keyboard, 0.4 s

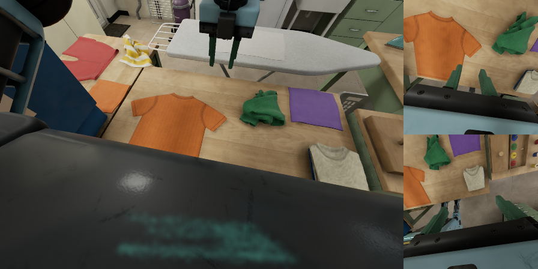R 464 -6 133, 0 100 0, 98 0 -20, 110. L 53 232 338, 0 100 0, 98 0 -20, 40. Base. Head 11 63. Camera 1320, 0 89 46, 100 0 0

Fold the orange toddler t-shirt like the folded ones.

L> d10 f90 w3
